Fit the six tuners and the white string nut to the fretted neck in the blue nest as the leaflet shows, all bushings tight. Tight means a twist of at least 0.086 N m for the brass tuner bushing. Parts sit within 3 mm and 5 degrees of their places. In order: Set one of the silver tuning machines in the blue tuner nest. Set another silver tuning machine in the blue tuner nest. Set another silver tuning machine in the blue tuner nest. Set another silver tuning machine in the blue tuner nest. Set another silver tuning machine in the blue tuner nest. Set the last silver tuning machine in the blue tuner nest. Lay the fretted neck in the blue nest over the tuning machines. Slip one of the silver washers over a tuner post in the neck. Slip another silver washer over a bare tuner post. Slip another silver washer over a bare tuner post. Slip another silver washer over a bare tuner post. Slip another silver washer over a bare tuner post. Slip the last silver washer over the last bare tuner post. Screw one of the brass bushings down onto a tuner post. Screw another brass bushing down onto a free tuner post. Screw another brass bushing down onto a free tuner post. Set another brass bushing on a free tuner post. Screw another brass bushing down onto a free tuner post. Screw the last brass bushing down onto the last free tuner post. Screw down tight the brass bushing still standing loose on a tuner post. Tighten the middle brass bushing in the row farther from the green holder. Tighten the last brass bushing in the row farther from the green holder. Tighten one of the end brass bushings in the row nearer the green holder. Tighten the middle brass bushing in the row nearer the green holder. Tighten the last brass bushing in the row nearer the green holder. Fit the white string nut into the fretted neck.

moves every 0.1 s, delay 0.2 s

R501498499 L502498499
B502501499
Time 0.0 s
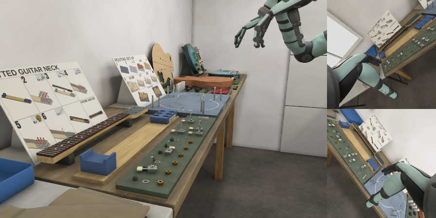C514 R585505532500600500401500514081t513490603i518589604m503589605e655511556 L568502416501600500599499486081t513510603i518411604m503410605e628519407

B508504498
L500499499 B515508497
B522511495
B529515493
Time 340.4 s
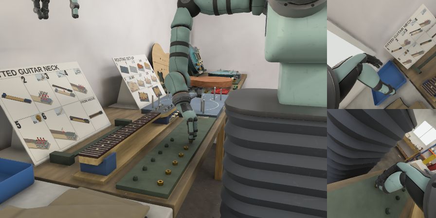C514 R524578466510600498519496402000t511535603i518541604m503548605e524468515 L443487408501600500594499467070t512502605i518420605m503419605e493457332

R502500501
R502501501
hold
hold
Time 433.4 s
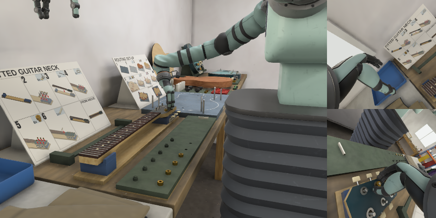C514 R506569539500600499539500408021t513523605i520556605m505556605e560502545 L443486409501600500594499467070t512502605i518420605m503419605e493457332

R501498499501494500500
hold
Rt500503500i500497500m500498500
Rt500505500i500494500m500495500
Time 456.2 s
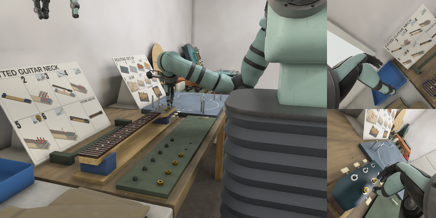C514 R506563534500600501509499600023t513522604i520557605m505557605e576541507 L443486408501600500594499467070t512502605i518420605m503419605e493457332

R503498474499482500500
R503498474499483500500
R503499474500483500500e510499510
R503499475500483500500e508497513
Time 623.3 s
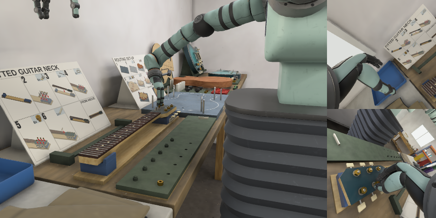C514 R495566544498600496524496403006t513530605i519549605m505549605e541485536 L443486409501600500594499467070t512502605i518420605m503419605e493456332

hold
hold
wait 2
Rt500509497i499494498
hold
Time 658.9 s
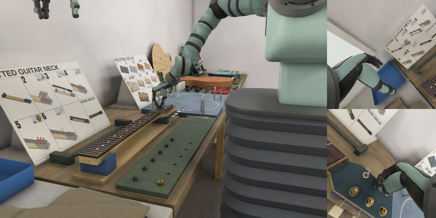C514 R495569544499600499417499555000t512531604i520544605m505544605e557467551 L443486409501600500594499467070t512502605i518420605m503419605e493456332

R501498499501551499500t501500500
R501498499501550499500m500499500
R501498499501548500500t501503499i500499500m500498499
R501498499500536500500t501504499i500498500e478505481
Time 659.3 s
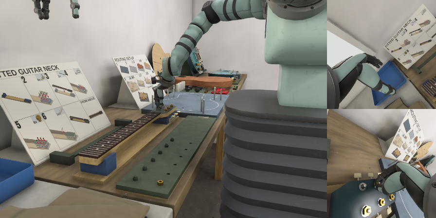C514 R495569544499600500487500599002t512530604i520545605m505544605e548472545 L443486408501600500594499467070t512502605i518420605m503419605e493457332

R502500497499523499500e473490475
R502499498500518499500t501503499m500498499e465476464
R501498500501512500500t500502500i499499500e474483471
R501498500501505500500t500501500e490494487
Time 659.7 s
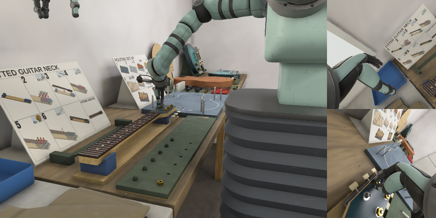C514 R495569544499600499521501598001t513531604i520544605m505545605e536467534 L443486409501600500594499467070t512502605i518420605m503419605e493457332

Rt501500500m500498500
Rt501500500
hold
R501499500
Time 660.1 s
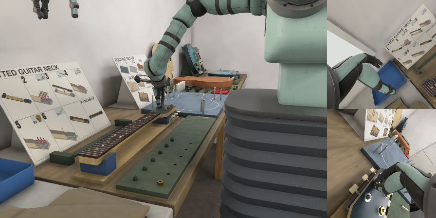C514 R495569544499600500525500597002t513530604i520545605m505544606e534465531 L443486408501600500594499467070t512502605i518420605m503419605e493456332

Ri500499500m500499500
Rt500501500i501500500m500501500
Rt500499500i500501500
Rt500498500i500502500m500502500
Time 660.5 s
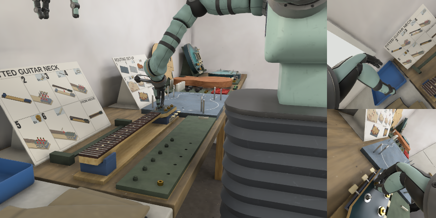C514 R495569544500600500525500597002t513530604i520545606m505545606e533465531 L443486408501600500594499467070t512502605i518420605m503419605e493456332

Rt500497500i500502500m500503500
Rt500497500i500503500m500503500
Rt500494500i501509500m500510500
Rt500494500i501512500m500513500
Rt500496501i499508500m500513500
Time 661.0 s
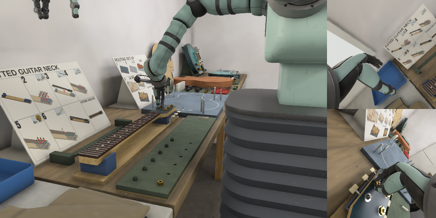C514 R495569544500600500525500597008t512527604i520548606m505547605e533465531 L443486408501600500594499467070t512502605i518420605m503419605e493456332

Rt500499500i499503500m500505500
Rm500499500
hold
Rm501498500
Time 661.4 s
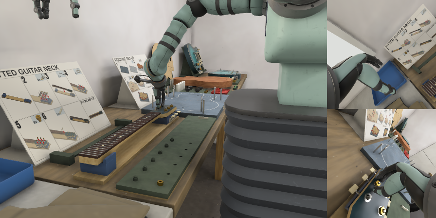C514 R495569544499600500525500597021t512523604i520557606m505557605e533465531 L443486408501600500594499467070t512502605i518420605m503419605e493456332

Rt500499500
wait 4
R500499501
hold
R501499500
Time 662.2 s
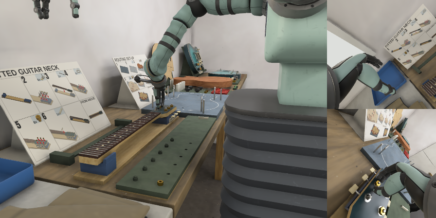C514 R495569544499600500525500597021t512522604i520556606m506556605e533466531 L443486408501600500594499467070t512502605i518420605m503419605e493456332

hold
Rm499501501
R502499500500493500500e504503506
R502499500500482500500e512504515
R502499500500470500500m500501500e524508527
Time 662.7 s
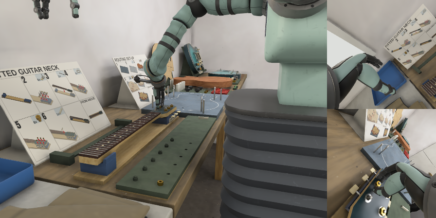C514 R495569544500600500521500598021t512522604i520556606m505556605e534466532 L443486408501600500594499467070t512502605i518420605m503419605e493457332

R501499500499459500500e536513536
R501499501499454501500e537510533
R501498501500453502500e532500524
R501498500500452501500e528495519
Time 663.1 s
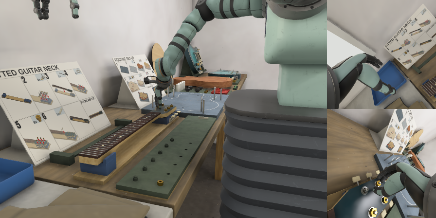C514 R495569544500600500465500594022t512522604i520556605m505557605e547469545 L443487408501600500594499467070t512502605i518420605m503419605e493457332

R501499500500452501500e526494516
R501500499499452501500e523496513
R501498500499452500500e519496510
R502499500500452500500e514499507
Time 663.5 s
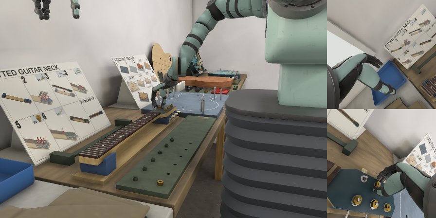C514 R494569544499600500412499547022t513522604i520556605m505556605e558466552 L443486408501600500594499467070t512502605i518420605m503419605e493456332

R502499500500452501500
R501498500499452501500
R502499501499452500500
R502498501500452500500
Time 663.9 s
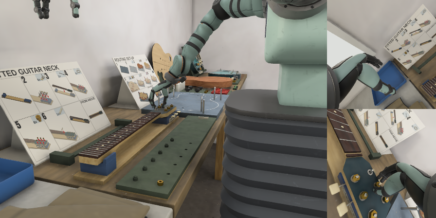C514 R494569543499600500403499475022t513522604i520556606m505556605e563468554 L443486409501600500594499467070t512502605i518420605m503419605e493457332

R502498500500452500500
R501499500500453499500
R501499500500453499500
R501498499500452500500
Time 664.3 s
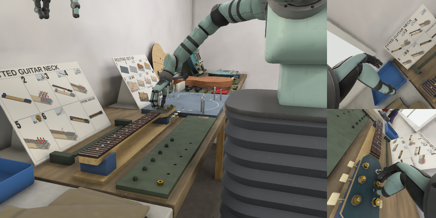C514 R495569543500600500445500417022t513522604i520556606m505556605e558475552 L443486409501600500594499467070t512502605i518420605m503419605e493457332

R501498499500452500500
R501498499500458499500
R500498498500467499500
R500498498500479500500
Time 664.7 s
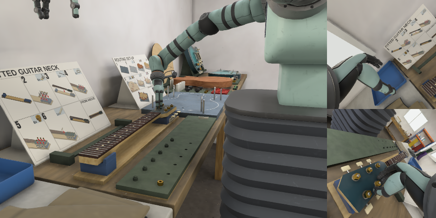C514 R495569543500600499511499401022t513522604i520556606m505556605e544485540 L443486409501600500594499467070t512502605i518420605m503419605e493457332

hold
R502499499501498500500
Ri500499500m500499500
R502498499t500504500i500494500m500495500
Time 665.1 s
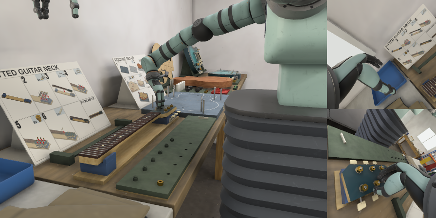C514 R495569543500600499530499404022t513522604i520556606m505556605e540488535 L443486408501600500594499467070t512502605i518420605m503419605e493457332

hold
Rt500504500i500494500m500495500
Rt500504501i500495500m500495500
R502498499i500499500
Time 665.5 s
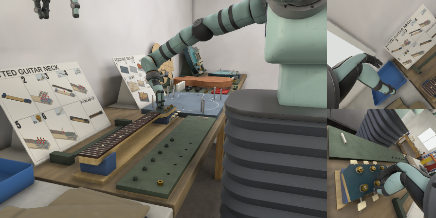C514 R495569543500600500530500404013t513526604i520551606m505552605e540488535 L443486408501600500594499467070t512502605i518420605m503419605e493457332

Rt500504500
Rt500505499i499496499m500497499
Rt501509497i499492498m500495498
hold
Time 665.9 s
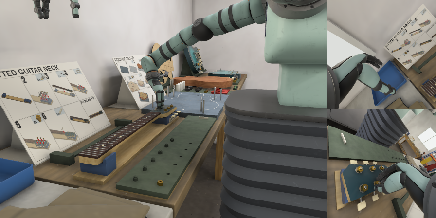C514 R495569543500600500530500404008t513529605i520549606m505549606e540488535 L443486408501600500594499467070t512502605i518420605m503419605e493457332

Rt500504498i500496499m500497499
hold
Rt500504499m500498499
hold
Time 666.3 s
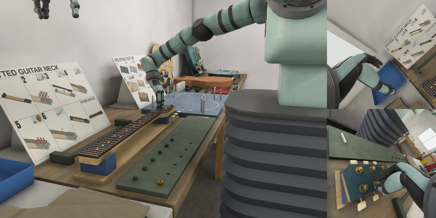C514 R495569543500600500530500404004t513530604i520546605m505547605e540488535 L443486408501600500594499467070t512502605i518420605m503419605e493457332

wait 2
R502497498t500503499i499498499
hold
R502498499m500499500
Rt501504499
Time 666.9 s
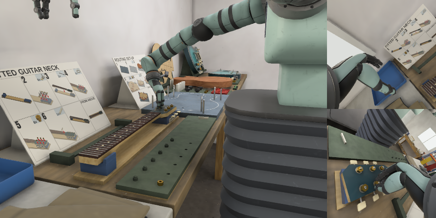C514 R495569543500600500530500404005t513529604i520546605m505546605e540488536 L443486409501600500594499467070t512502605i518420605m503419605e493457332

hold
R502498499500502500500
R502498499500511500500
R502498499500522500500
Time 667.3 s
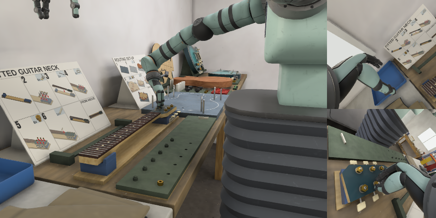C514 R495569543500600500528500404005t513529604i520546605m505546605e541487536 L443486408501600500594499467070t512502605i518420605m503419605e493457332

R502498499500534500500
R502498500500541500500
R502498500500544501500t500503499i500498500m500499499
R502498499500545501500t500503499m500498499
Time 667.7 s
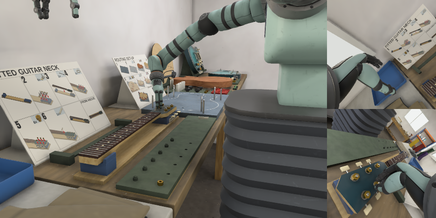C514 R495569543501600500481500402003t513531604i520545605m505547605e551480546 L443486409501600500594499467070t512502605i518420605m503419605e493457332

R501497499499545501500
R501497499499545501500
R501498499500544500500t502502500
R501498499500544500500m500499500
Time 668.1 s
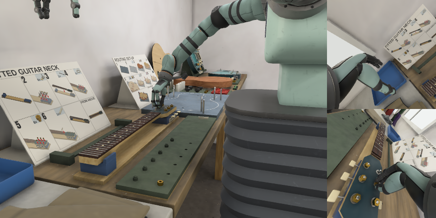C514 R495569543500600499423500436002t512531604i520544605m505546605e563473554 L443486409501600500594499467070t512502605i518420605m503419605e493457332

R501498498500545501500t502501500
R501498498500543501500i500501500e490487495
R501498499500535500500m500500499
R502499499501525499500t502501499
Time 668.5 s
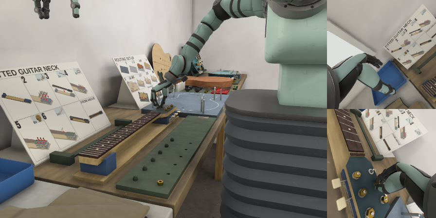C514 R494569543499600499400499499003t512530604i520544605m505547606e562466554 L443486409501600500594499467070t512502605i518420605m503419605e493457332

R502499499501513499500t501501500
Rm500499500
Rt501504499i499498499m500496499
Rt501505498i499497499
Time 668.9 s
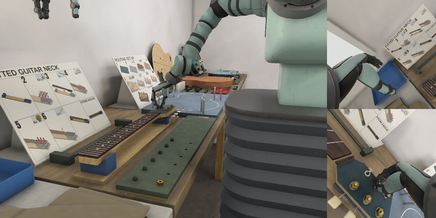C514 R495569543500600499403500522005t513530604i520546605m505548605e560464552 L443486408501600500594499467070t512502605i518420605m503419605e493457332

Rt501504499
Ri500498500m500497499
Rt500501500i500499500m500499500
Rt499500500i500501500m500501500
Rt500499500
Rt500498500i500502500m500502500
Rt500497500i500503500m500503500
Rt500496500i500504500m500504500
Rt500493500i500509500m500509500
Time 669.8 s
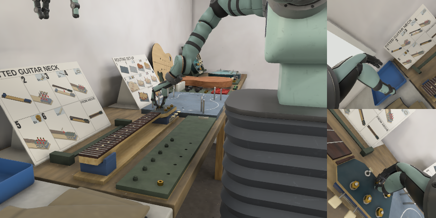C514 R495569543500600500402500522007t513529604i520547605m506549606e559464552 L443486409501600500594499467070t512502605i518420605m503419605e493457332

Rt500495500m500509500
Rm500505500
Rm500501500
Rm500498500
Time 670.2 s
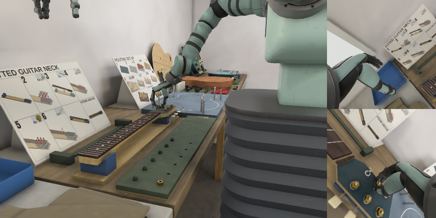C514 R495569543500600500402500522021t513523604i520555605m506558605e559464552 L443486409501600500594499467070t512502605i518420605m503419605e493457332

hold
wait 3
R499498500
hold
hold
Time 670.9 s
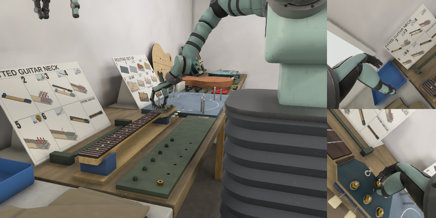C514 R495569543500600500402500522021t513522604i520556605m506557605e559464552 L443486409501600500594499467070t512502605i518420605m503419605e493457332

hold
R501498500500500501500
R501496500
R501492499500499500500
R501490498500498500500t499499500i500501500
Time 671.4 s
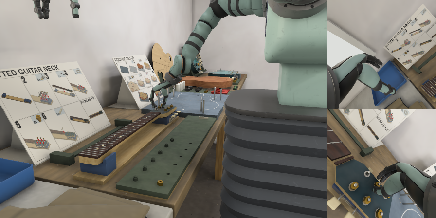C514 R494568544499600500402499522021t513522604i520556605m506556605e560464553 L443486409501600500594499467070t512502605i518420605m503419605e493457332

R501489495500495500500
R501489490500493500500
R501491481500492500500
R501494473500492500500m500501500
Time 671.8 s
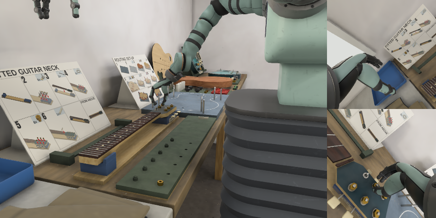C514 R494565542499600500401499516022t513522604i520557605m506556605e560461553 L443486409501600500594499467070t512502605i518420605m503419605e493457332

R501495466500493500500e489497494
R501497461500494500500e486497492
R502498459500495500500e484501491
R502499459500495500500e484503491
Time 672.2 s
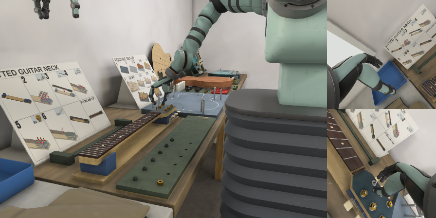C514 R494562527499600500400499504023t512522604i520557605m506557605e556459550 L443486409501600500594499467070t512502605i518420605m503419605e493456332

R501496460499495500500e484502491
R502498459499494500500e482504489
R503499459500494500500e481504487
R502498460500495500500e481504486
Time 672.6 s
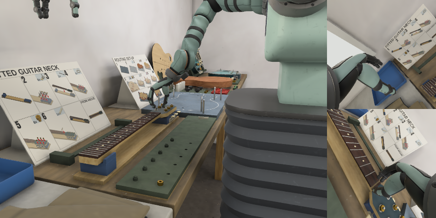C514 R495562511499600499400499497023t512522604i520557605m506557606e549460546 L443486408501600500594499467070t512502605i518420605m503419605e493456332

R501497460500495500500e481504485
R502498460500495500500e480505482
R502498460500494500500e480505481
R502498460500494500500e480505479
